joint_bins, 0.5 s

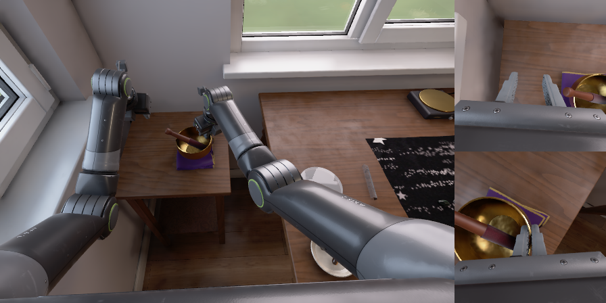R joints 51 -15 45 1 -77 -10, 669 43 770, 24 20 -95, 54 -84 -4, 5. L joints 37 11 89 5 -97 6, 668 256 875, 47 8 -88, 0 -100 -9, 40. Torso joints 672. Camera 132 -1 1374, 60 -3 -80, -4 -100 0

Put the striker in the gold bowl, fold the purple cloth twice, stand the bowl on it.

130 129 111 131 143 126 0 128 128 128 128 128 128 93 128
